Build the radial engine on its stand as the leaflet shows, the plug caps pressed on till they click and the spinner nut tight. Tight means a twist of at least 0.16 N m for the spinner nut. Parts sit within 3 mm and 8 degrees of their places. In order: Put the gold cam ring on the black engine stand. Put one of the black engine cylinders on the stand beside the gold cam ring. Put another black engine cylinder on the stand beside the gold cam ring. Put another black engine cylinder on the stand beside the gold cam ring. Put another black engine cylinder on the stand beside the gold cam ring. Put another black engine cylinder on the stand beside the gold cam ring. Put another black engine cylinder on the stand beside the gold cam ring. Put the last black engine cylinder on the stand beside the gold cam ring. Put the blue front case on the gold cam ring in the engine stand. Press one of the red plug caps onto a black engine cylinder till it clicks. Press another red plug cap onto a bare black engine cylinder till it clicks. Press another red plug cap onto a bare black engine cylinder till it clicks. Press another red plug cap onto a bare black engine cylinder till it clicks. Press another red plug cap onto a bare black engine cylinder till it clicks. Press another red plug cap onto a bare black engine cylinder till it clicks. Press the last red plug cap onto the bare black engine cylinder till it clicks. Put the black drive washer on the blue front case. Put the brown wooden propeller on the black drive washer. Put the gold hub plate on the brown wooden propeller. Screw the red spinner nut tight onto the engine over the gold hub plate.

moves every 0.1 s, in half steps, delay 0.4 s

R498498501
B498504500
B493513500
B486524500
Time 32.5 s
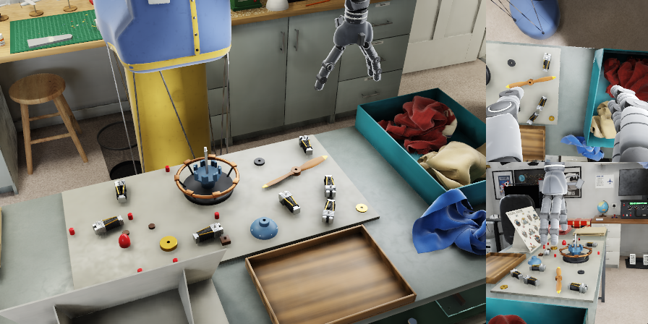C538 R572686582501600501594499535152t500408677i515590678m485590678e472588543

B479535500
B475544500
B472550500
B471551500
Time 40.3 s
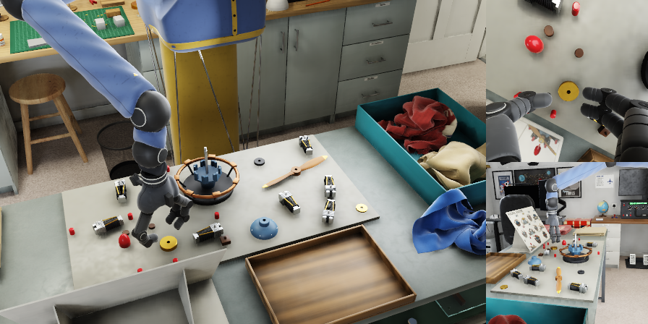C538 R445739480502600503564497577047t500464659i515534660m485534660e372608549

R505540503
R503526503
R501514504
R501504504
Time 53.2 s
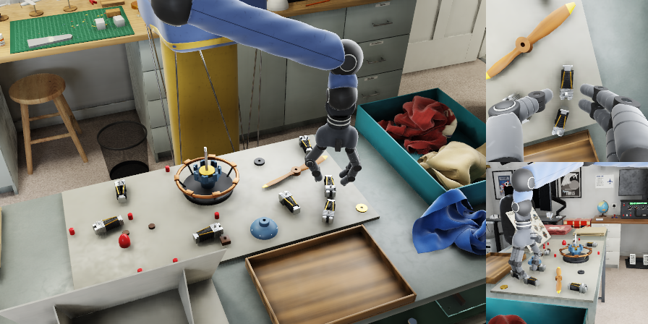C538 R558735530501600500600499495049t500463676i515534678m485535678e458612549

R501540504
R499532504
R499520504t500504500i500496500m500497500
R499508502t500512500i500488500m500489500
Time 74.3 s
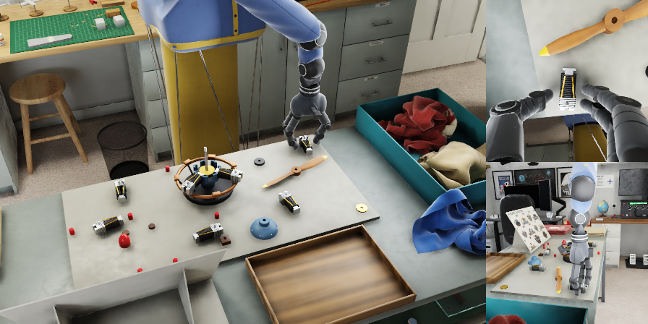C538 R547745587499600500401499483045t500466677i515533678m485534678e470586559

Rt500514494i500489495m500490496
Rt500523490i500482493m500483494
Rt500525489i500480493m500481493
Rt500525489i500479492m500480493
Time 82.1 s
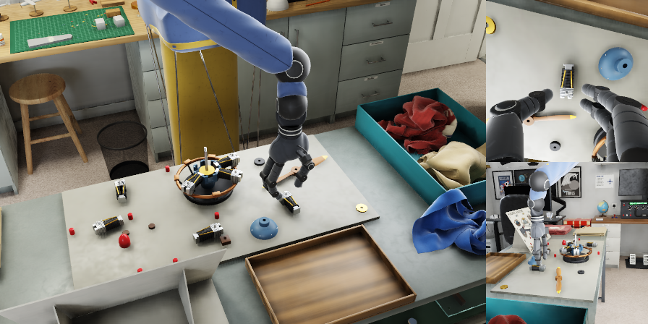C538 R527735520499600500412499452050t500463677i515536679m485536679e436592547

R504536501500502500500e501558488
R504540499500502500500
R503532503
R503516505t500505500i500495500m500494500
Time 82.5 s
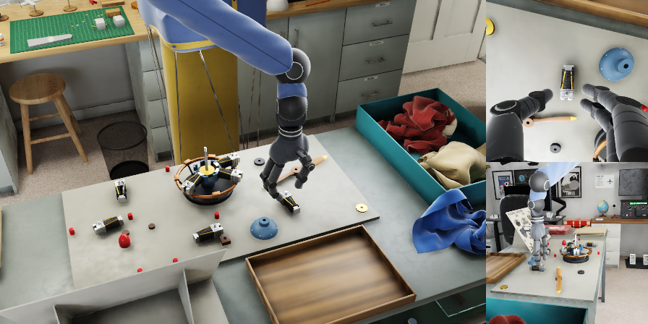C538 R527738520499600499412499453050t500463677i515536679m485536679e435596546

R501506502t500513500i500487500m500487500
R501502502t500513500i500487500m500487500
Rt500513499i500487499m500487499
Rt500507498i500494498m500493498
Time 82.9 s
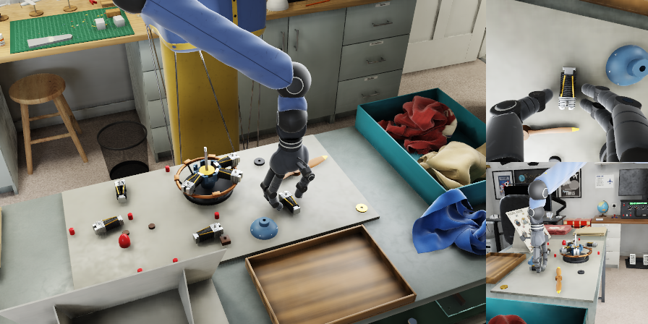C538 R528745519499600500411499454048t500464677i515535679m485534679e436603545

Rt500514494i500489496m500488495
Rt500523490i500483493m500481493
Rt500525489i500482493m500481492
Ri500481493m500480493
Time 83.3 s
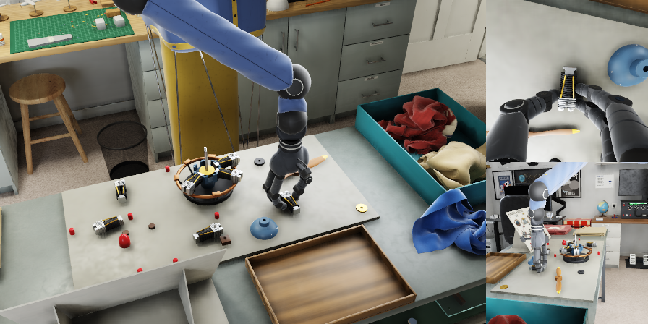C538 R528745519499600499411499454026t500475677i515523679m485523679e436603545

hold
R499494502
R499486502
R497466503500502500500
R489444511500504500500
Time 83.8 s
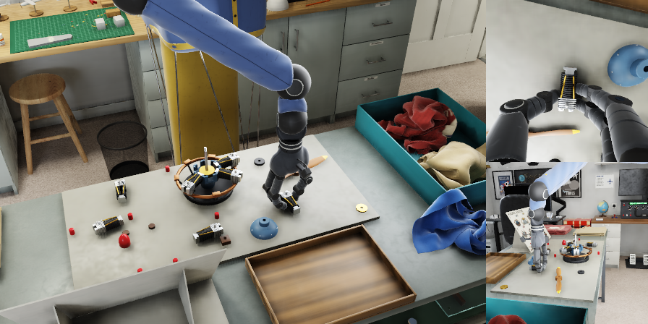C538 R528745519500600499411499454023t500477676i515523678m485523678e436603545

R466424528500510500500
R442414545501516502500
R425426556501522502500
R413446561502526501500
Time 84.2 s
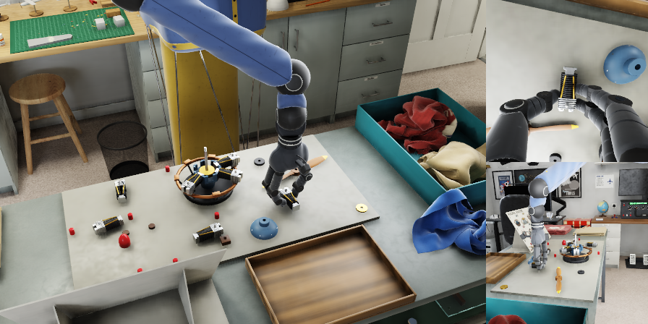C538 R526739520500600499411499455023t500477676i515523678m485523678e433599545

R408462564504528501500e401478506
R408466566504530501500
R409468569505530503500
R407470568505530503500
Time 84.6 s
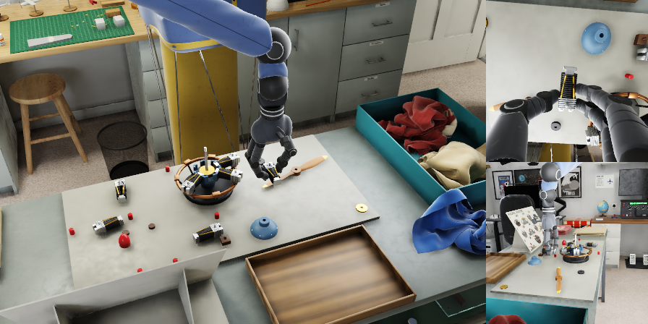C538 R510724531500600499405499470023t500477676i515523678m485523678e413589546

R408482566504528501500e402498517
R408496564504526501500e408506519
R426518551503522503500
R452534533503516503500
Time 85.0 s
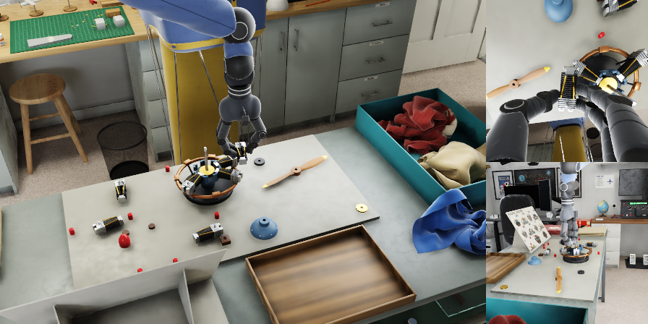C538 R490717545499600501400500492023t500477676i515523678m485523678e391585549

R478534519
R493526511
R499512504
R499504504
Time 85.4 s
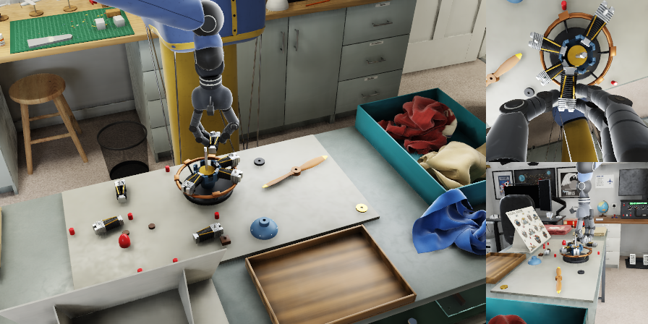C538 R474720555500600502400500509023t500477676i515523678m485523678e376588552

R501500504
hold
R501498502
hold
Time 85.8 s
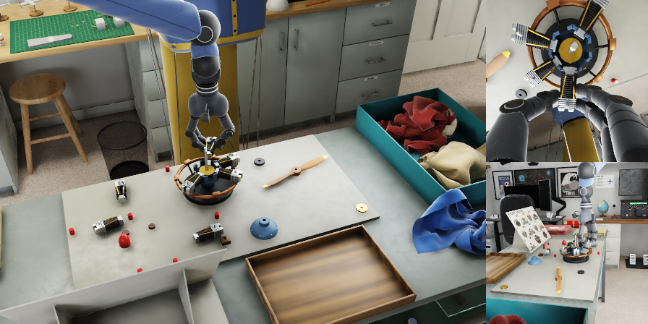C538 R473724556499600503400499509023t500477676i515523678m485523678e375591551

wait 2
R501504504500498500500
R500510506499496502500
R501510504
R501506502
R500504500
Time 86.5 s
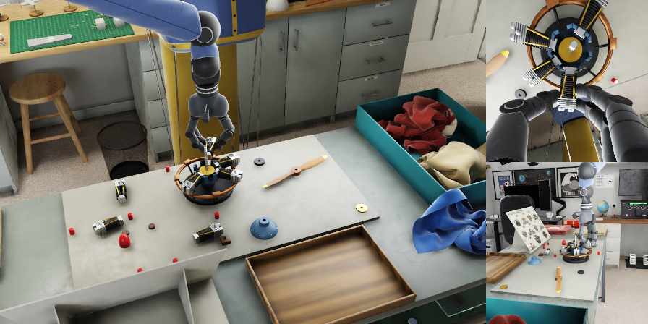C538 R473725556499600503400499509023t500477676i515523678m485523678e375592551

R500502500
R500502500
R500502500
R501502502
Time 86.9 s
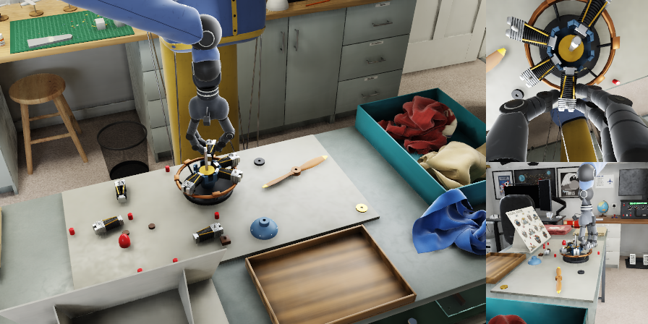C538 R473727557498600503400498507023t500477676i515522678m485523678e377593550

R503502505
hold
R501498502
hold
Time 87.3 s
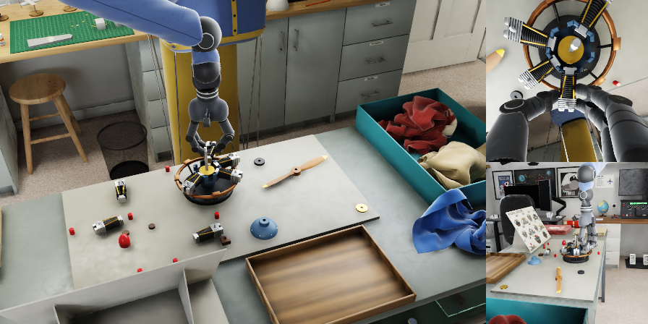C538 R472728556498600503400498507023t500477676i515522678m485523678e377594550

hold
R501504502502500499500m500479492
R501512502e496508499
R499512502502500501500
R501508502t500518493i500485495m500484494
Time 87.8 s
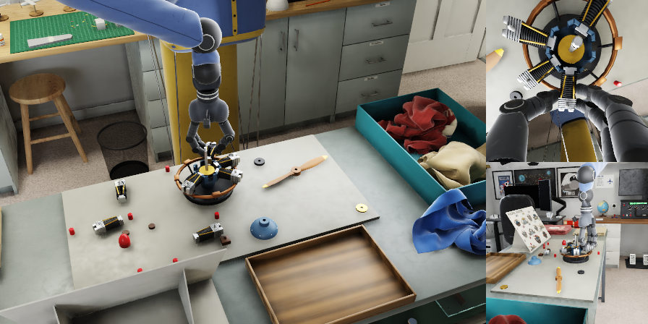C538 R472729556498600503400498507023t500477676i515522678m485523678e377594550

R501506502t500506498i500495499m500494499
Rt500499500i500501500m500501500
Rt500498500i500502500m500502500
R501498502t500497500i500503500m500503500
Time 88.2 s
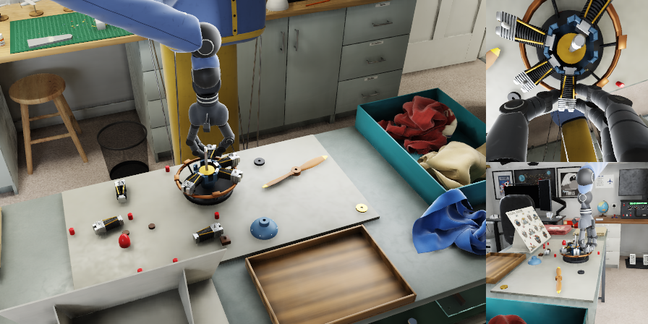C538 R473732556498600505400498507024t500477676i515523678m485523678e378595549

R501496502t500497500i500503500m500503500
Ri500503500
Rm500502500
Rt500499500
R501494502
R501480502m500500499
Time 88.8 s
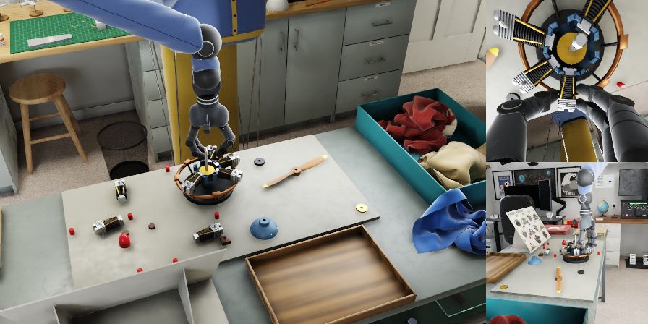C538 R472732556498600505400498507033t500472676i515527678m485527679e377595549

R499462504
R491432502500498500500
R480410497500496500500e460450526
R458414487500494500500e441452534
R435438478498492499500t500495500i500505500m500505500
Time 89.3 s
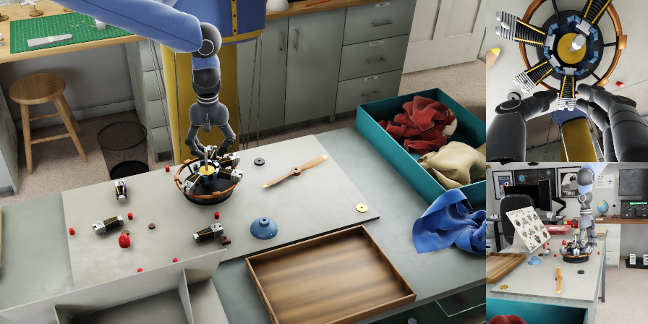C538 R472729556499600505400498507034t500471676i515528678m485528678e376593550

R411474468498490501500t500492500i500508500m500508500
R398508464498488501500e407516537
R396530464498486501500e412528536
R399540467498486501500e416536535
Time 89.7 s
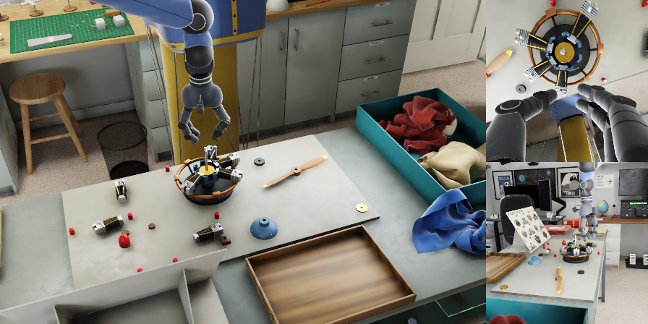C538 R465713554499600504400499504035t500471676i515528678m485528678e363584557

R401544469498486501500e415540537
R398542470498486501500e419542540
R398544470496488501500e422544543
R405546470496488501500e431542541
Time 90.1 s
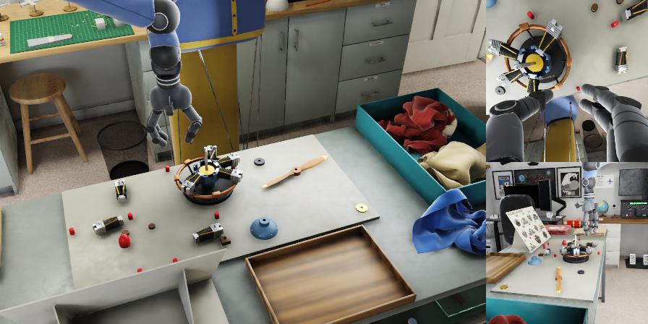C538 R443715546499600502400499494050t500463676i515535678m485535678e343589566

R418540474498490501500e436556537
R435530478498492501500e448554532
R458524487498494501500e468542520
R479518492e483528510
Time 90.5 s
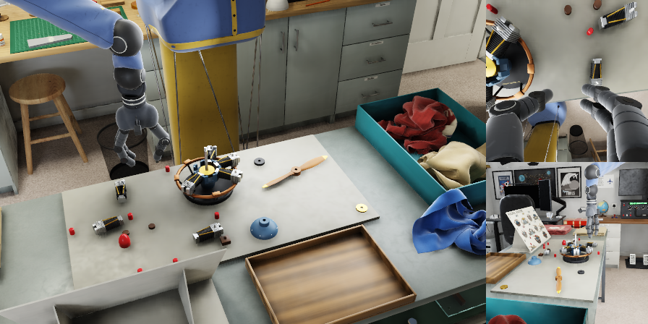C538 R420726538499600501401499484050t500463676i515536678m485535678e326598575

R494510498e488524505
R499506502e493518502
R501500502498500499500e495512503
R501498502
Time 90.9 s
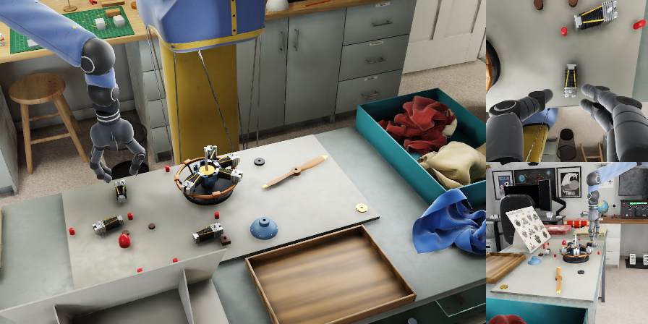C538 R408733534499600500402499478050t500463676i515536678m485536678e319607580

hold
hold
hold
R501508502500498500500
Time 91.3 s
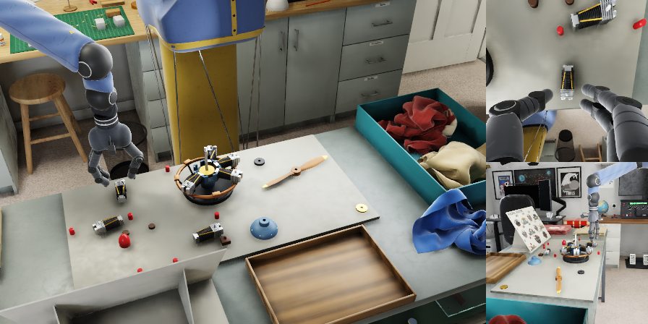C538 R407735533499600499402499478050t500463676i515536678m485536678e318609580

R501522502500496500500
R500532500
R500536500500498500500
R501530504
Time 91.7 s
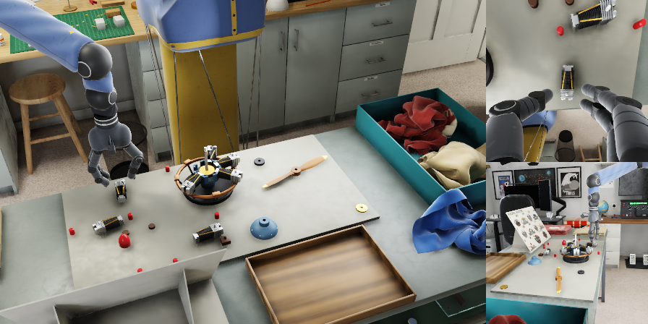C538 R407736533499600499403499477050t500463676i515536678m485536678e318610580

R503518505t500504500i500496500m500496500e501520498
R501508504t500512500i500488500m500489500e498516501
R499502502i500488500m500489500e498508501
Rt500512500i500488500m500488500e498506501
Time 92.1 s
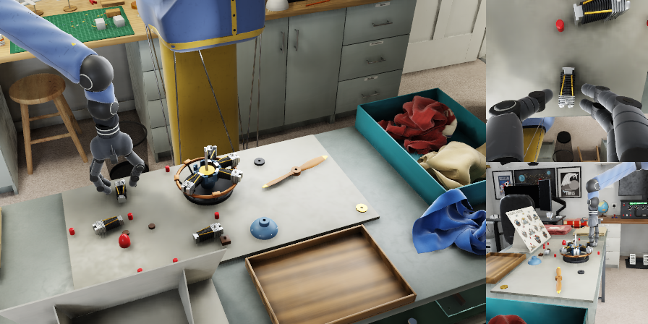C538 R407744533499600500403499476050t500463676i515536678m485536678e319613578

Rt500502500i500498500m500499500
Rt500509497i500493498m500494498
Rt500518492i500486494m500487495
Rt500524489i500481492m500481493
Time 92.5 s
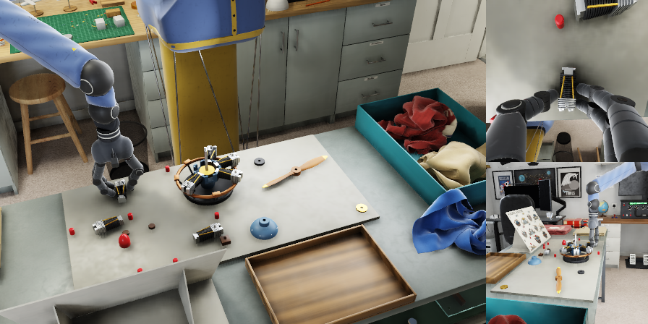C538 R407745533499600500403499476027t500475677i515524678m485525678e319614578

Ri500482493
Ri500481493m500481493
R501492502t500522491
R503486503
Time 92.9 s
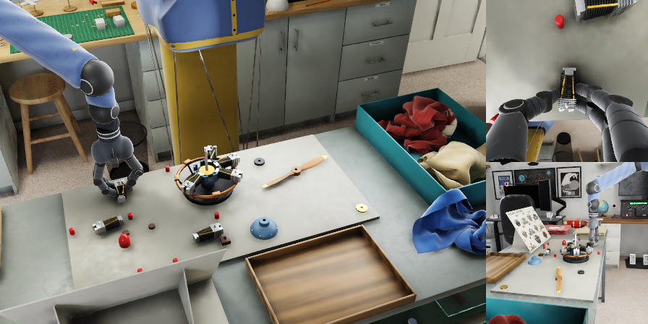C538 R407745533499600500403499476024t500477676i515522678m485524677e319615578

R511464507500496500500
R526442511500492500500
R556432521501482502500
R589432532501472502500e552462460
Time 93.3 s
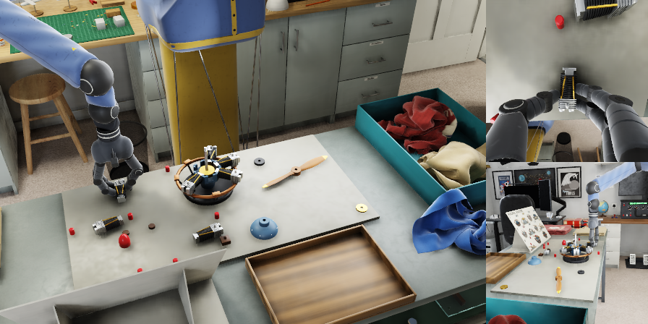C538 R407744533499600500403499476023t500477675i515522678m485524677e319614578

R609444540502466501500e569460450
R615456542504464501500e584464444
R613464543504464501500e592468444
R609470540502464501500
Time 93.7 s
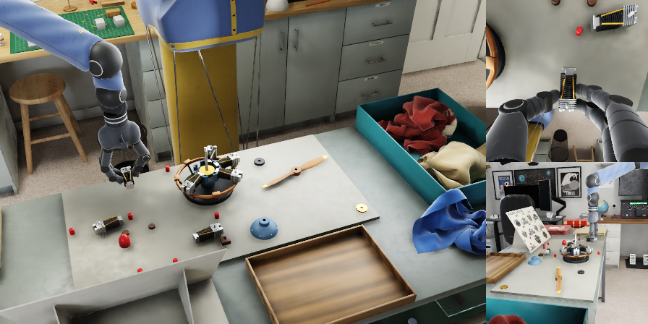C538 R418731538499600500407499463023t500477675i515522678m485524677e325608574

R596478534502468501500
R580488528502474501500
R555498519502484501500
R530506512502492501500
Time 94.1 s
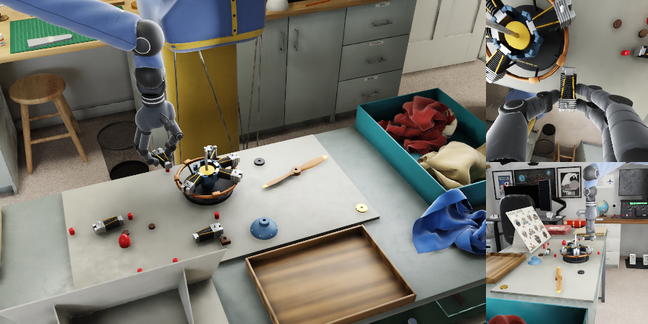C538 R443724546498600501421499439023t500477675i515522678m485524677e345600562

R512508507501496498500
R505504503
R501500502
hold
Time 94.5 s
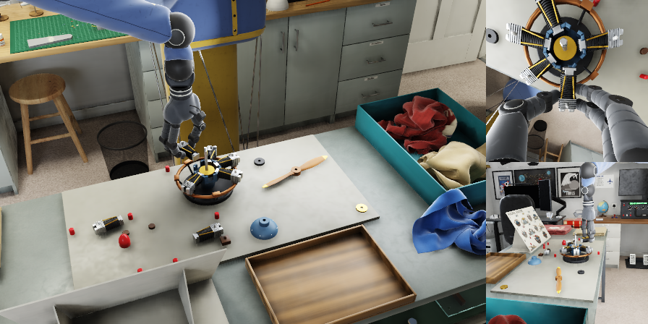C538 R455724550496600502430499429023t500477675i515522678m485524677e358599556

hold
R503504503e504502499
R503510505
R501508502
R499506502
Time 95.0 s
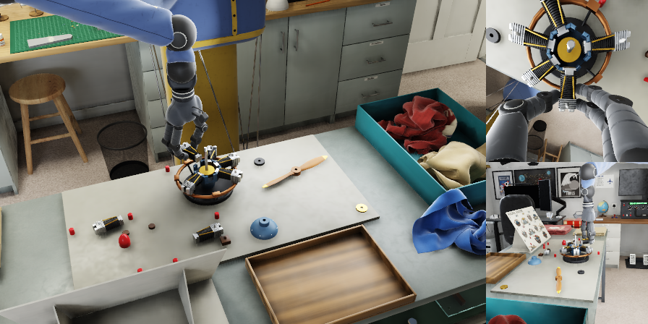C538 R456725551497600502430499428023t500477675i515522678m485524677e358600555

R501504502
R501502502
R502502501
R502502501
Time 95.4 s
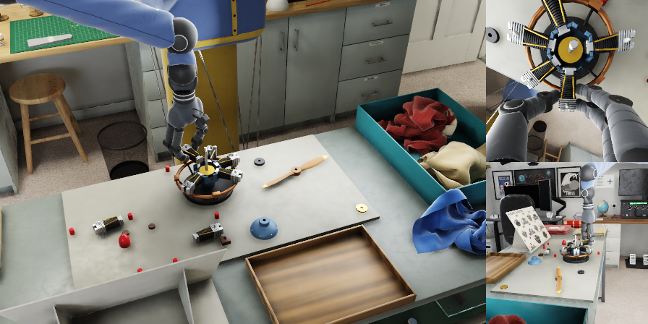C538 R456727551497600502430499428023t500477675i515522678m485524677e359600555

R501504502
R503504503
hold
R501498502
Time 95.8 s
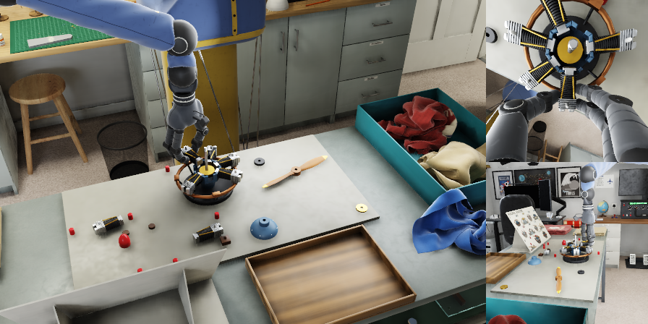C538 R456728551497600502430499428023t500477675i515522677m485524677e359601555

hold
hold
R501504502501500502500
R501510502
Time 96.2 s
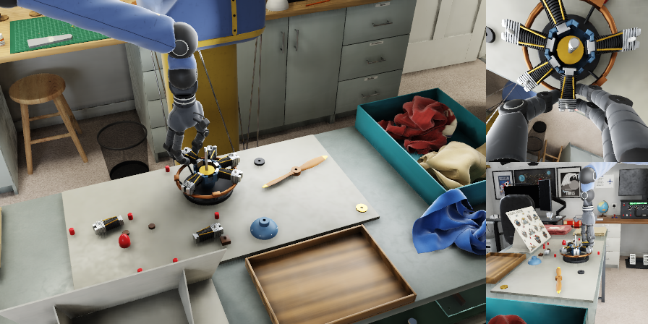C538 R456729551497600501430499428023t500477675i515522677m485524677e359602554

R502510501501498502500
R504508501t500517494i500486495m500485495
R503504503t500506498i500495499m500495499
R503502503t500499500i500501500m500501500
R503498503t500498500i500502500m500502500
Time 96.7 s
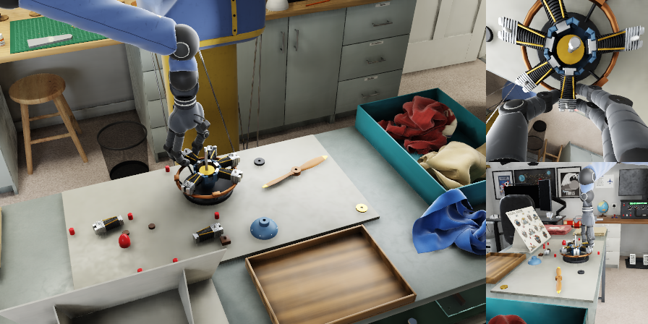C538 R456731551496600502430499428023t500477675i515522677m485524677e361603553

Rt500498500i500503500m500503500
hold
hold
Rt500499500i500501500
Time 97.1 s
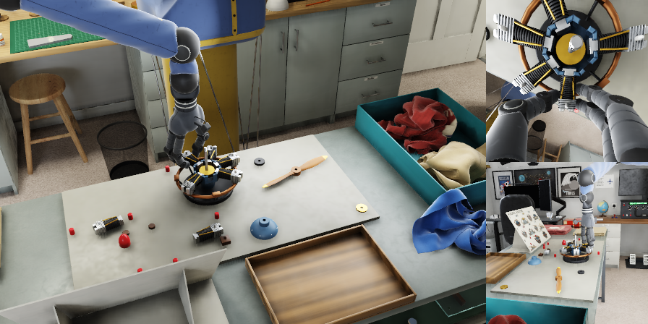C538 R457732551496600502431499428027t500475676i515524678m485525678e361603553

Rt500498500i500502500
R501492502t500497500
R501476502
R498454501500502500500
R491422494500508500500e478456519
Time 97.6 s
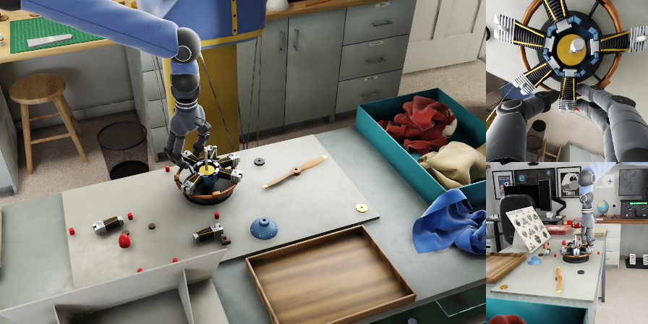C538 R457732551496600503431499428032t500473676i515527678m485527678e361603553

R482398481500518500500t500495500i500505500m500506500e467442529
R463412461500538500500t500492500i500508500m500508500e457438536
R441446443500558500500e442464538
R424486421498574499500e433506534
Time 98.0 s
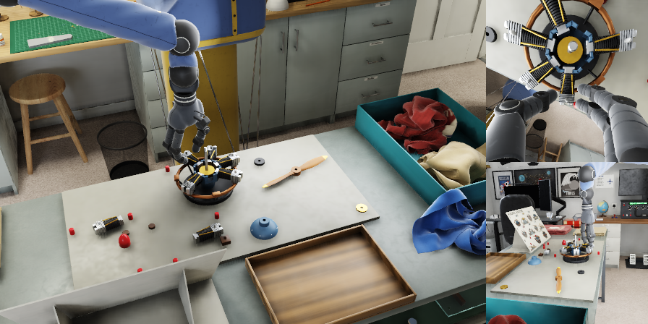C538 R456722550496600503429499430034t500471676i515528678m485527678e359597555

R414516411498582501500e435536526
R414532413498582501500e447542521
R419538418496582501500e454540519
R420540420496584501500e460540516
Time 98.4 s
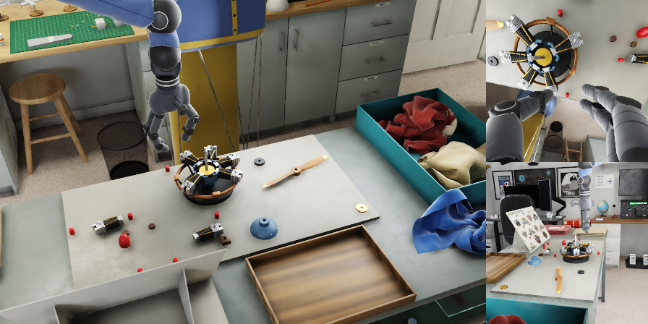C538 R444710537498600503407500464049t500463676i515535678m485535678e346590564

R418542422495584503500e468542512
R416544419495582503500e475544508
R420546420495578503500e484536504
R432544430495568503500
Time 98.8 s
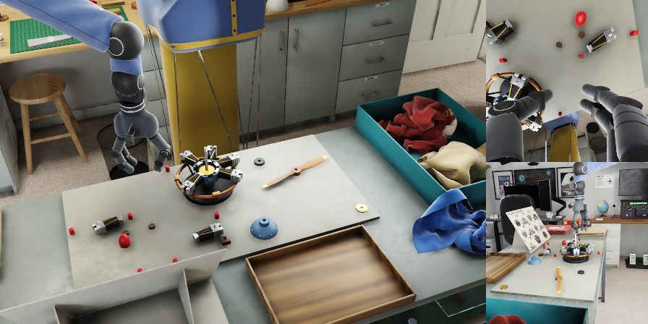C538 R425719517500600503404499527050t500463676i515536678m485535678e336598568

R445536444495556503500
R464526465497536503500
R483518485498518501500e499530496
R497512495e499522498
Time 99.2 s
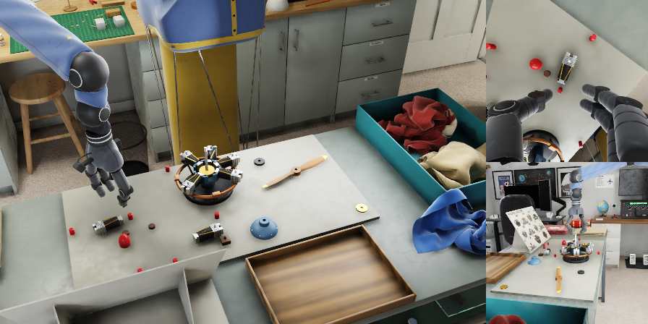C538 R407729500500600502435499576050t500463676i515536678m485535678e332606569

R500506500e503510497
R502500501
hold
R501498502
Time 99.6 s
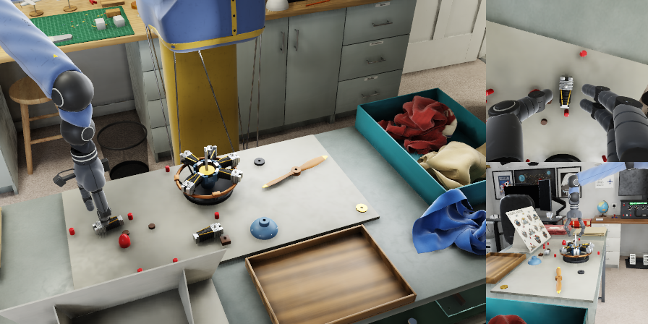C538 R402734494500600501450499586050t500463676i515536678m485535678e331611569

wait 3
R503506503
R503520503
R503532503
R503538503
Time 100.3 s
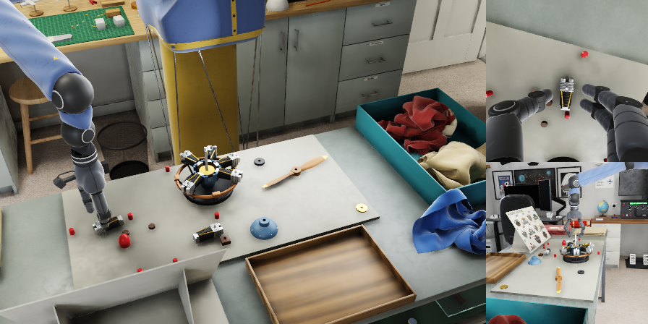C538 R402735494500600501449499586050t500463676i515536678m485535678e332611568

R501530504
R501518502t500503500i500496500m500496500
R501508502t500511500i500489500m500489500
Ri500489500m500489500
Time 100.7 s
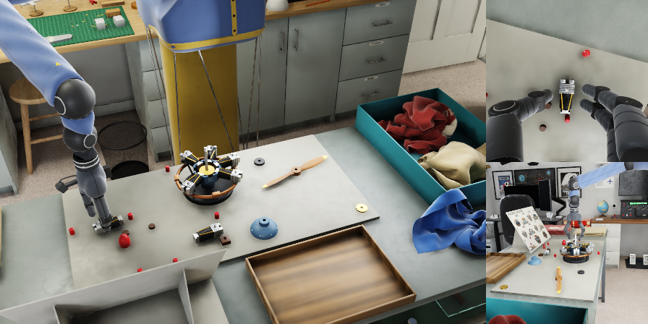C538 R402741494499600501449499586050t500463676i515536678m485535678e333614567

R501498502t500511500i500489500m500488500
Rt500504500i500498500m500498500
Rt500504499i500497499m500497499
Rt500513495i500490496m500490496
